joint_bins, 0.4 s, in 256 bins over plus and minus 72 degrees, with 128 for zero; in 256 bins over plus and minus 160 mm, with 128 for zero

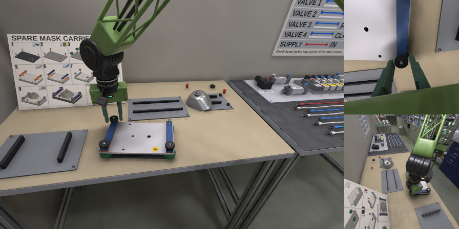R joints -10 51 84 0 46 -137, 969 165 44, 0 0 -100, 53 85 0, 37. Torso joints 641. Base. Camera 500 435 446, 49 -65 -58, -77 -64 6

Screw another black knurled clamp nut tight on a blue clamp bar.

128 128 128 128 128 103 0 128 128 128 128
